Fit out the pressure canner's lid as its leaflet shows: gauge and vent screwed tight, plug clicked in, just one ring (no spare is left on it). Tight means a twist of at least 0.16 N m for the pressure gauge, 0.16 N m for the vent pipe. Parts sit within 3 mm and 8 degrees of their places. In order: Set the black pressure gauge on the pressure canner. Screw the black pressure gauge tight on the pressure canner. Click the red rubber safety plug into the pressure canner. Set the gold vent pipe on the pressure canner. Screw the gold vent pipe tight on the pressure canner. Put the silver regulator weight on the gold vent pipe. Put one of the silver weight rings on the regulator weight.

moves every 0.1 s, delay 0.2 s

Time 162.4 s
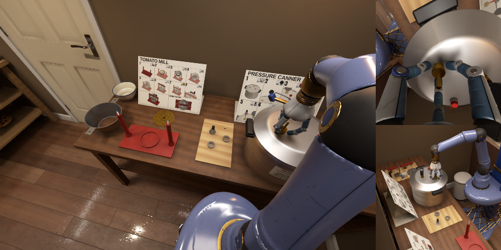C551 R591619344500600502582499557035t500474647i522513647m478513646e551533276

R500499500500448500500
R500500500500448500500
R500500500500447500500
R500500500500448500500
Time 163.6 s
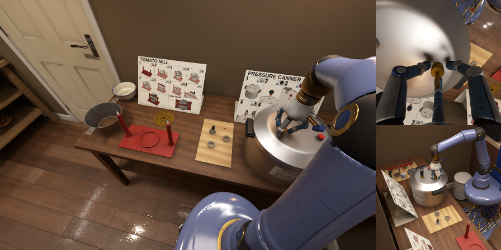C551 R592618342498600499401498516035t500474647i522513647m478513646e554533275

R500500500500448500500
R501500500500450500500
R500500500500459500500
R500500500500471500500
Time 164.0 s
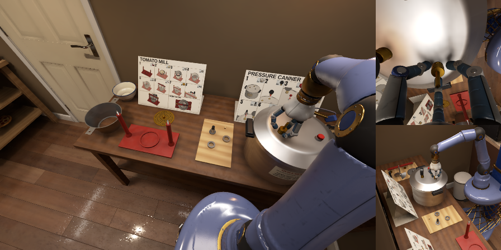C551 R593618342499600498419498442035t500474647i522513647m478513646e555533274

R500499500501484500500
hold
hold
hold
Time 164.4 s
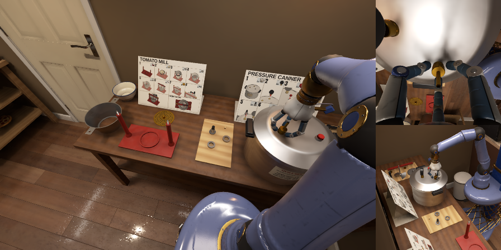C551 R593618343500600498438499421035t500474647i522513647m478513646e555532274

Rt500503500i498498500m502499500
R500500500t500505500i496497500m504498500
Rt500505500i496497500m504498500
Rt500505500i495497500m504497500
Rt500501500i495498500m504497500
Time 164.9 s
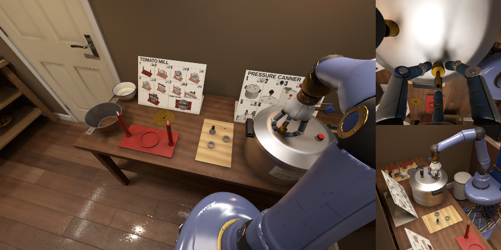C551 R593618343500600498438499422027t500479647i519511647m482511646e555532274

Rt500499500i499500500m504497500
Rt500502499i498499499m501500499
Rt500507497i493496496m505497497
Rt500511496i488493494m510495495
Rt500509497i489493495m509495496
Rm509495496
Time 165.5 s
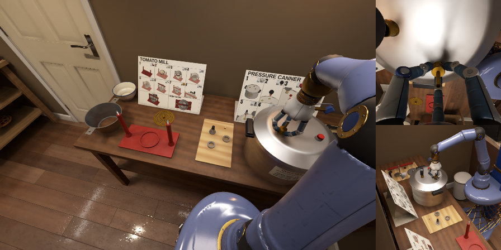C551 R593618343500600498438499422022t500480647i517510647m484509646e555532274

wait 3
Rt500509496m509494495
Ri489492494m510494495
Rt500510496
hold
hold
R500500500500509500500
R500500500500519500500
R500500500499529500500i488492494
R500500500499537500500m510493495
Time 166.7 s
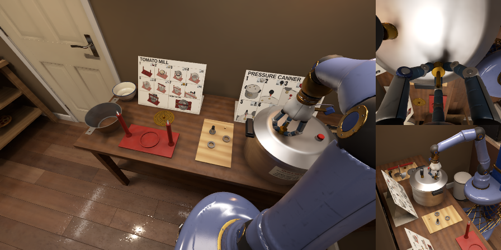C551 R593618343500600498427499431022t500480647i517510647m485509646e555532274

R500500500500540500500t500511495i487491493m511493494
R500500499500541500500t500512495i486491493m512492494
R500500499500541500500
R500500500500541500500
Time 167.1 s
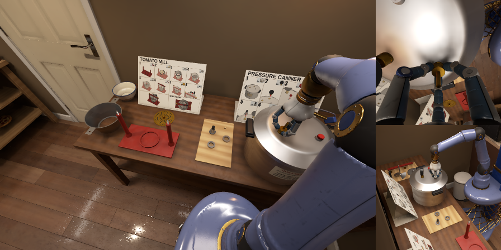C551 R593618342499600498402499483022t500480647i517509646m484509646e555533275

R500500500500541500500
R500500499500541500500
R500500499500541500500
R499500499500541500500
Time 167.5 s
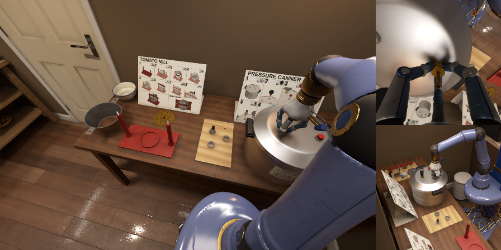C551 R592618341498600499410499543022t500481647i516510646m484509646e554532275

R500500499500541500500
R500500500500541500500i488490493m513493493
R500500500500541501500
R499500499500541501500
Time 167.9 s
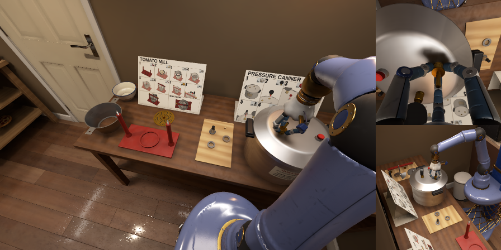C551 R591618342499600501459499591022t500481647i516510646m484509646e553532275

R499501499500541500500
R499501500500541500500
R499500500500541500500
R499500500500541500500
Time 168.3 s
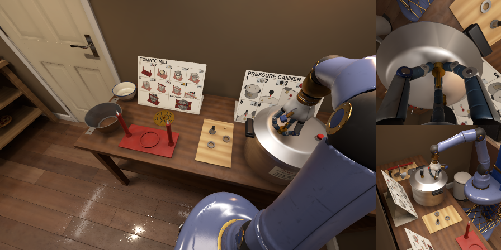C551 R591619343499600502513499599022t500481647i516510647m484509646e553533276

R499501500500541500500
R499501500500541500500
R499501500500541500500
R499501501500541500500
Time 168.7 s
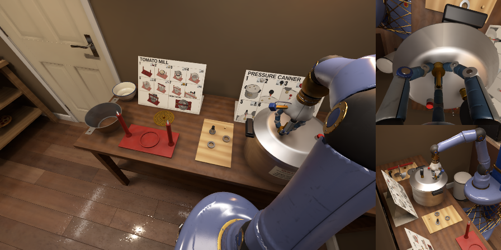C551 R591619343500600502568499573022t500481647i517510647m485509646e552533276

R499501501500541500500
R498501501500541500500
R499501501500542500500
R499500501500541500500
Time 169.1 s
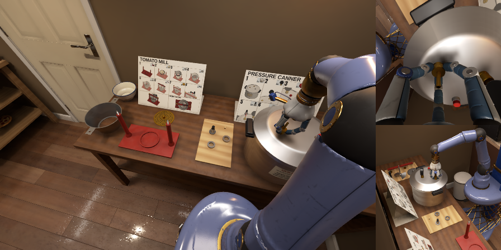C551 R591619344501600501598499520022t500481646i517510647m485509646e551533277

R499501501500541500500
R500501501500541500500
R500501501500541499500
R500501501500541499500
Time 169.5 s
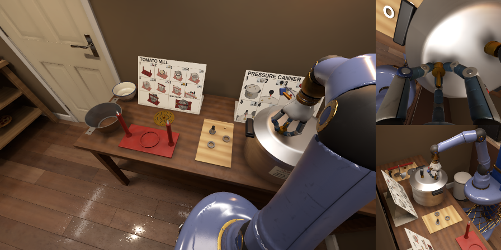C551 R592619345501600500591499459022t500481646i517510647m485510646e551533277

R500501501500541500500
R500501501500541500500
R500501501500541500500t500511495m511491493
R500501501500541500500
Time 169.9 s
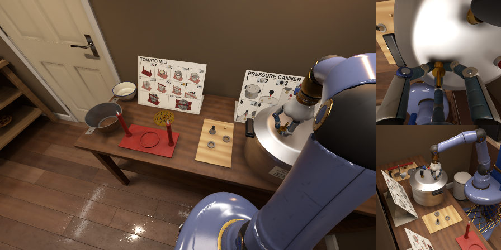C551 R593619344502600499549498413022t500481646i517510647m485510646e550533278

R500501501500541500500
R501501501500540500500e494501504
R500501501500532500500
R500501501500523500500
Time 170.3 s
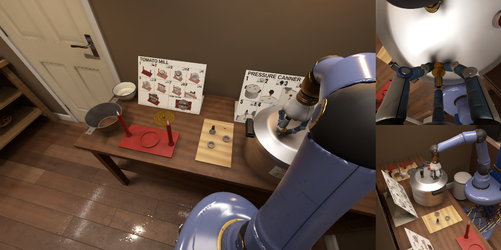C551 R593619344501600499489499401022t500481646i517510646m484509646e548533279

R501501500500512500500
hold
hold
Rt500508497i490492495m509494496
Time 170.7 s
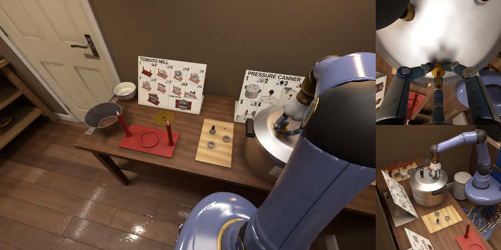C551 R594619343501600499468499405023t500480647i517510647m484510646e548533279

Rt500503499i497497499m503498499
Rt500499500i501500500m499500500
Rt500499500i501501500m499500500
Rt500498500i501501500m499501500
R500501500500500500500t500498500i502501500m498501500
Rt500496500i504502500m496502500
Rm496502500
hold
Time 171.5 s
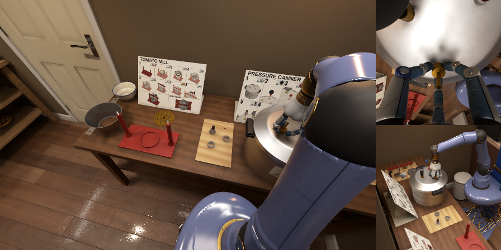C551 R594619343500600498468499405028t500478647i519511647m482511646e547533279

Rt500499500
hold
hold
R500499500500489500500
R500499500500476500500
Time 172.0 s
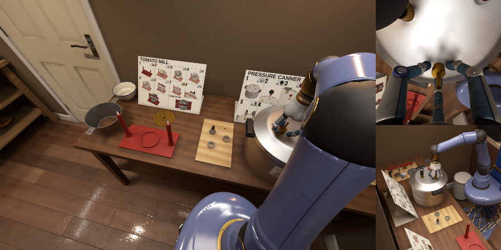C551 R594619343501600498468499405035t500475647i522513647m478513646e547533279

R500499500500463500500
R500499499500453500500
R500499499500449500500
R500500500500448500500
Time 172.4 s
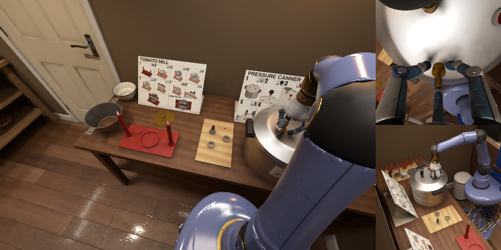C551 R593619344501600499520499402035t500475647i522513647m478513646e548533278

R500500501500448500500
R501500500500448500500
R501500500500448500500
R500500500500448500500
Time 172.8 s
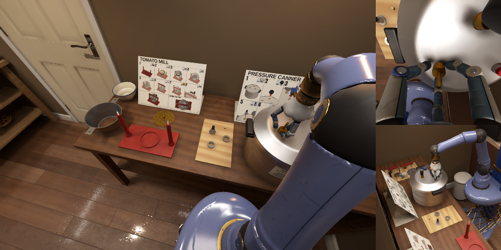C551 R592619345502600500584498445035t500475647i522513647m478513646e550533277

R500500500500448500500
R500500500500448500500
R500500500500448500500
R500499500500448500500
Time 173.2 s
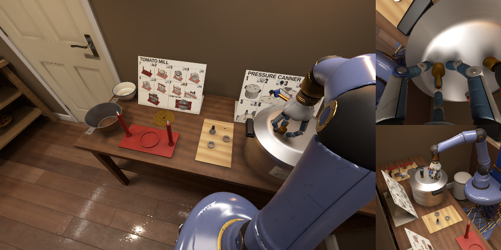C551 R591619344502600502598498521035t500475647i522513647m478513646e551533277

R500500500500447501500
R500500501500448501500
R500500501500448500500
R500500500500448499500
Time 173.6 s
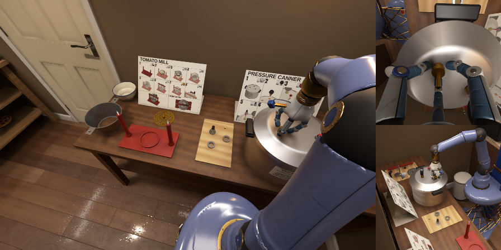C551 R590619343499600502554499584035t500475647i522513647m478513646e552533276

R500500499500448500500
R500500499500448500500
R500500500500448500500
R500500500500447500500
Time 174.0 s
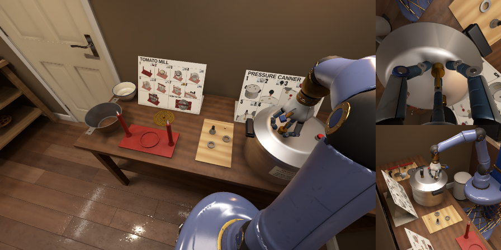C551 R591619342498600502478498598035t500475647i522513647m478513646e553533275

R500500500500448500500
R500500500500449500500
R500500500500448500500
R500500500500447500500
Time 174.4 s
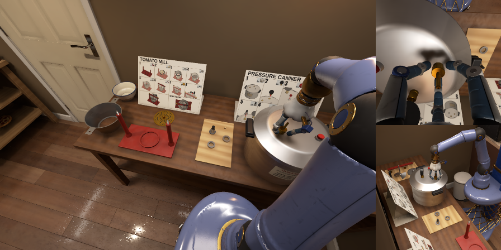C551 R592619342498600500415498553035t500475647i522513647m478513646e554533275

R500499500500448499500
R500499500500448499500
R500499500500448500500
R500500500500449500500
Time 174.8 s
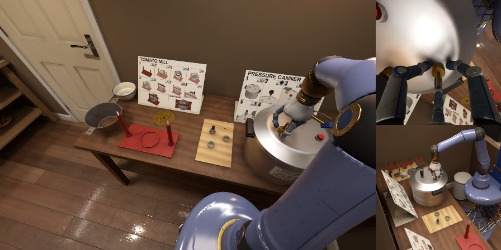C551 R593619342499600498403499477035t500475647i522513647m478513646e555533275

R500500500500459500500
R500500499500471500500
R500500499500484500500
hold
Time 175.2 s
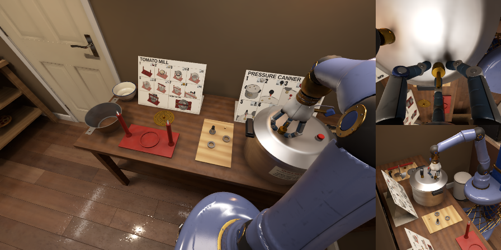C551 R593619343500600498434498425035t500475647i522513647m478513646e556533274

hold
Rt500504500i497498500m502499501
Rt500506500i495497500m504498501
Rt500506500m504497500
